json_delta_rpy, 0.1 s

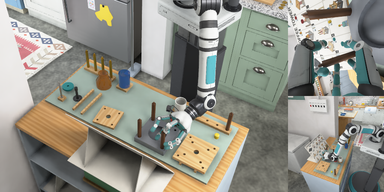R 628 392 112, 93 -11 -34, -6 89 -45, 69, tips 0 -51 147, 44 -15 149, 25 39 148, -15 25 146, -25 -7 106. Base. Camera 1360 1018 1333, -50 -50 -71, -72 69 2

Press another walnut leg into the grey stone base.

{"arm": {"position": {"x": -2.9, "y": 0.7, "z": 2.8}, "grip": 0.46, "ring": {"ring_x": -0.7, "ring_y": 1.4, "ring_z": -0.1}}}
